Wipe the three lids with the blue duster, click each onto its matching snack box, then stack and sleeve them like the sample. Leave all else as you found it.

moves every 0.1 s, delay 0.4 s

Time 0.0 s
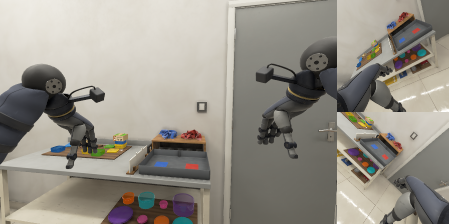C503 R573529346500600500502500600096t515488623i521606624m504606625r487607622l472604602e610541286 L443538356499600500498500400096t515512623i521394624m504394625r487393622l472396602e405552298 E501504

hold
R500498500 L500498500
R500494500e500495500 L500494500e500495500
R500489500e501489500 L500489500e499489500
R500485499e501484500 L500484499e499484500
R500480499e500481500 L500480499e500481500
R500476500e498477500 L500476500e501477500
R500473500e497475500 L500474500e502475500
R500476500e499477500 L500476500e501477500
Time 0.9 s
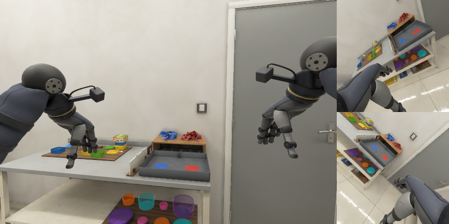C503 R573529346500600500502500600096t515488623i521606624m504606625r487607622l472604602e610541286 L443538356499600500498500400096t515512623i521394624m504394625r487393622l472396602e405552298 E501504

R500478500e500478500 L500478500e500478500
R500479500e501479500 L500479500e500479500
R500479500e501479500 L500479500e500480500
R500479499e501479500 L500479500e500479500
R500478499e500478500 L500477499e500478500
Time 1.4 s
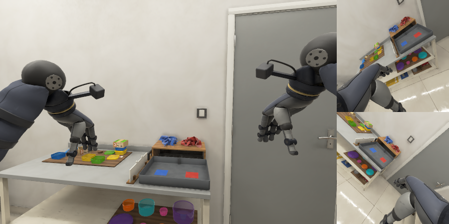C503 R573527347500600500502500600096t515488623i521606624m504606625r487607622l472604602e609540286 L443537356499600500498500400096t515512623i521394624m504394625r487393622l472396602e406551298 E501504

R500478500e500478500 L500477499e500478500
R500478500e500478500 L500479500e499479500
R500478500e500478500 L500479500e499478500
R500478500e500478500 L500478500e500478500
R500478500e500479500 L500478500e500478500
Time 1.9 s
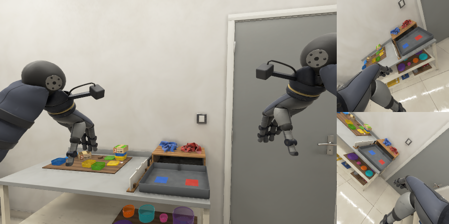C503 R573527346500600500502500600096t515488623i521606624m504606625r487607622l472604602e609541286 L443537356499600500498500400096t515512623i521394624m504394625r487393622l472396602e406552298 E501504

R500478500e500479500 L500478500e500478500
R500479500e501479500 L500479500e500479500
R500480500e501479499 L500479500e499479500
R500482499e502481499 L500482499e498481500
R500486499e503485500 L500486499e497485500
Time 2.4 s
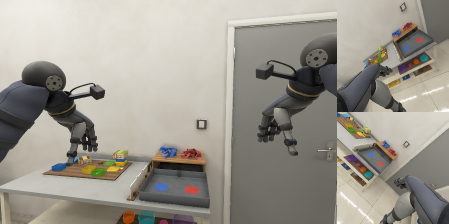C503 R573527347500600500502500600096t515488623i521606624m504606625r487607622l472604602e609540286 L443537356499600500498500400096t515512623i521394624m504394625r487393622l472396602e406551298 E501504

R500491500e502491500 L500491500e498490499
Le500496500
hold
hold
hold
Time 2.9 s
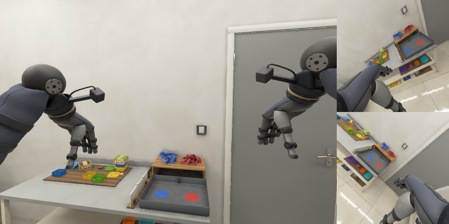C503 R573530346500600500502500600096t515488623i521606624m504606625r487607622l472604602e610542286 L443539356499600500498500400096t515512623i521394624m504394625r487393622l472396602e405553298 E501504

hold
B501500503
B503500510
B507500522
L498500501 B511500534
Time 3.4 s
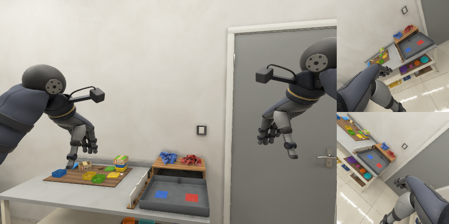C503 R573529346500600500502500600096t515488623i521606624m504606625r487607622l472604602e610541286 L443539356499600500498500400096t515512623i521394624m504394625r487393622l472396602e405552298 E501504

R497500502 L496501501 B515501544
R497500502 B518501552
B520501559
B522501566
R499499500 B524502572
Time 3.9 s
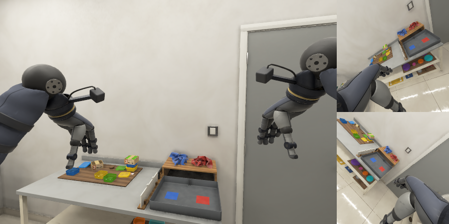C503 R573529347500600500502500600096t515488623i521606624m504606625r487607622l472604602e611541283 L443538355499600500498500400096t515512623i521394624m504394625r487393622l472396602e407552299 E501504

B525502575
L497500500 B525502575
B525502575
B525502574
B524502570
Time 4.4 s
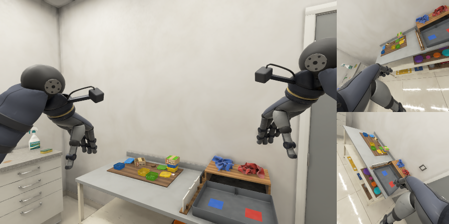C503 R573529347500600500502500600096t515488623i521606624m504606625r487607622l472604602e612541282 L443539355499600500498500400096t515512623i521394624m504394625r487393622l472396602e407552299 E501504

B522502565
B519501558
L501499499 B517501550
B514501541
R502500498 L502499499 B510501532
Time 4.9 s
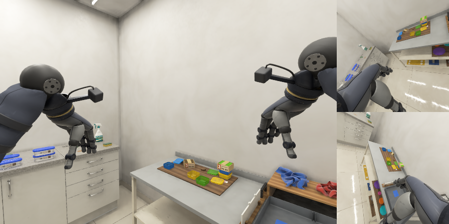C504 R573529347500600500502500600096t515488623i521606624m504606625r487607622l472604602e611541283 L443539355500600500498500400096t515512623i521394624m504394625r487393622l472396602e407552299 E501504

R502500498 B506501520
B503501509
R502499497 L502499499 B504501503
B509501502
L501500501 B516501503
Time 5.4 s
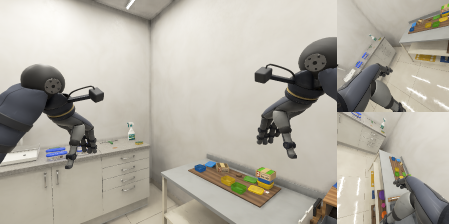C504 R573529347500600500502500600096t515488623i521606624m504606625r487607622l472604602e610541286 L443539355500600500498500400096t515512623i521394624m504394625r487393622l472396602e406552298 E501504

B523501503
B530501503
R500501503 B537500503
B543500504
B548500507
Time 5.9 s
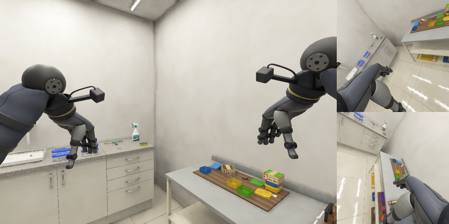C503 R573529346500600500502500600096t515488623i521606624m504606625r487607622l472604602e610541285 L443538356499600500498500400096t515512623i521394624m504394625r487393622l472396602e406552297 E501504

B553500509
B558501510
B562501512
B565501511
B566500511
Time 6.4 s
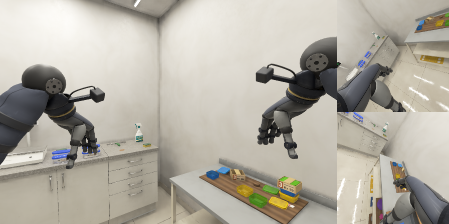C503 R573529347500600500502500600096t515488623i521606624m504606625r487607622l472604602e610541283 L443538356499600500498500400096t515512623i521394624m504394625r487393622l472396602e406552296 E501504

B568500512
B569501514
B569501514
B568500512
B566500512
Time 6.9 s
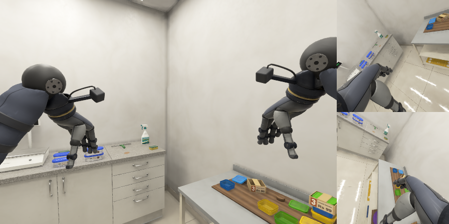C503 R573529346500600500502500600096t515488623i521606624m504606625r487607622l472604602e610541286 L443538356499600500498500400096t515512623i521394624m504394625r487393622l472396602e405552298 E501504

B563501514
B560501514
B557500511
B553500509
B547500510
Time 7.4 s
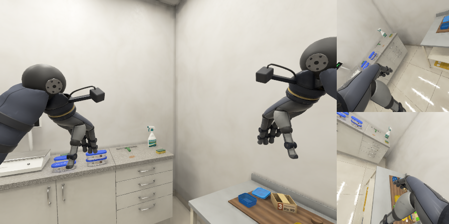C503 R573529346500600500502500600096t515488623i521606624m504606625r487607622l472604602e610541282 L443538356499600500498500400096t515512623i521394624m504394625r487393622l472396602e405552295 E501504

B541500510
B535500508
B529500506
B522500505
B514500504
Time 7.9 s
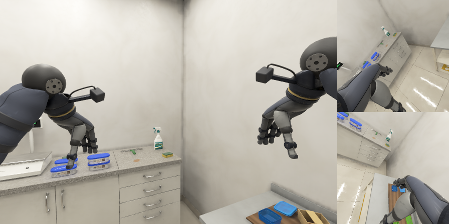C504 R573529346500600500502500600096t515488623i521606624m504606625r487607622l472604602e610541285 L443539356499600499498499400096t515512623i521394624m504394625r487393622l472396602e405552297 E501504

B507500502
B505500498
B510500490
B519500479
B530499468
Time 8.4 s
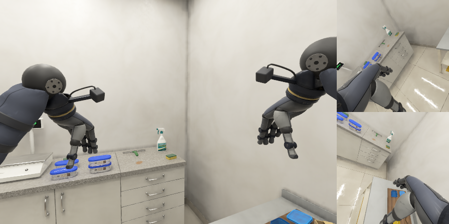C504 R573529346500600500502500600096t515488623i521606624m504606625r487607622l472604602e610541285 L443539356499600499498499400096t515512623i521394624m504394625r487393622l472396602e405552297 E501504

R503503506 L503503507 B539499459
B547498452
B553497444
R502500499 B558497439
B562496437
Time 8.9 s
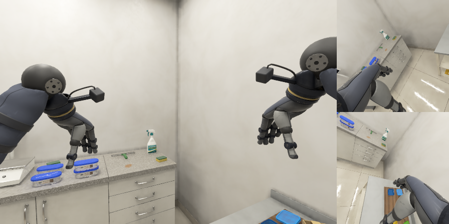C503 R573529346500600500502500600096t515488623i521606624m504606625r487607622l472604602e610541286 L444538356500600500498500400096t515512623i521394624m504394625r487393622l472396602e406552299 E501504

B565496434
B565496435
L502500500 B563496436
B560496438
B556497444
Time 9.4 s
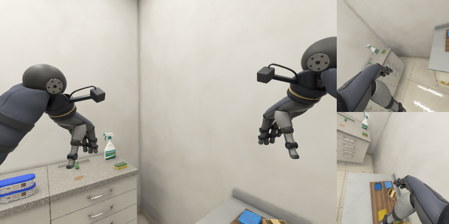C503 R574529346500600500502500600096t515488623i521606624m504606625r487607622l472604602e609541285 L444539356500600500498500400096t515512623i521394624m504394625r487393622l472396602e404552292 E501504

B550497451
B543498457
R499499498 L499499498 B535498466
B525499475
L498498496 B515499486
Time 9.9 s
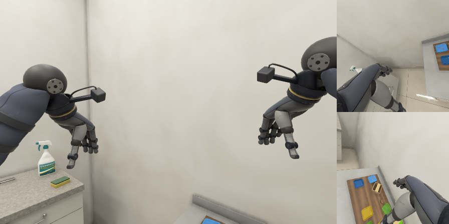C504 R574529346500600500502500600096t515488623i521606624m504606625r487607622l472604602e609541285 L444539356499600499498499400096t515512623i521394624m504394625r487393622l472396602e404552293 E501504

R497497496 L497498495
hold
R498498497
hold
hold
